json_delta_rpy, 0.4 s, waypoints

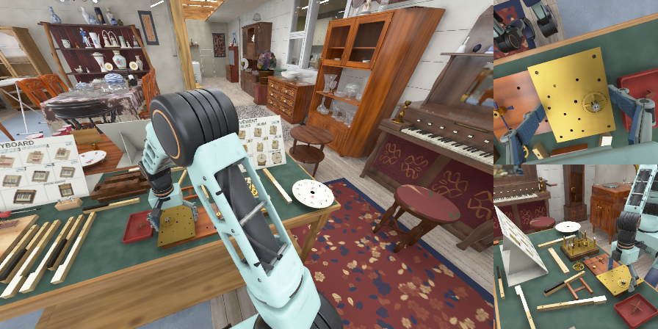R 481 214 25, -1 0 -100, 5 100 0, 129. Base. Camera 3 103 603, 76 -30 -58, -37 -93 0

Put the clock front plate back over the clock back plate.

{"arm": {"position": {"x": -0.1, "y": -14.8, "z": 149.4}, "rotation": {"roll": 0.1, "pitch": -0.2, "yaw": 0.0}, "grip": 0.84}, "base": {"forward": -0.2, "left": 0.0, "turn_left": 0.0}}
